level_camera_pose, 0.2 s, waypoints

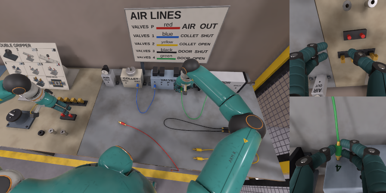R 161 679 462, 1 98 19, -100 -1 9, 6, tips 0 -11 145, 12 12 146, -12 13 146. L -457 573 303, 3 100 8, -96 0 29, 40, tips 0 29 145, 12 -28 147, -12 -28 146. Base. Camera 732, -7 85 53, 100 8 0
R540670365501598519400499509006t500500500i500500500m500500500 L386643326503600508404500529040t500500500i500500500m500500500 B500500500

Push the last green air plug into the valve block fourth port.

R540669366501598518400499509000t500524487i500479490m500480491 L386643326503600508404501529040i500499500
